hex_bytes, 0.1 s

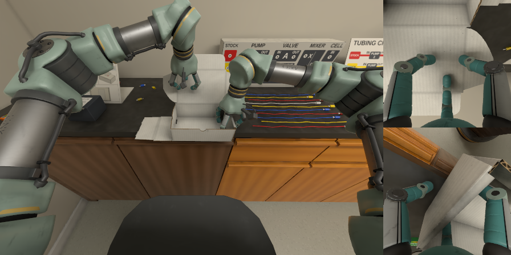R 142 363 396, -6 100 0, -100 -6 0, 64, tips 0 -37 146, 35 20 146, -37 20 146. L -25 230 514, 0 87 50, -87 25 -43, 46, tips 0 33 146, 28 -16 147, -24 -14 145. Base. Head 0 43. Camera 380, 0 68 73, 100 0 0

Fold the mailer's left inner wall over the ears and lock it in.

7FB7FC8038008008007108007EA8008118087FE80080080083282578A8217D87FAA688008008008008008007EB7F9800800800800800800
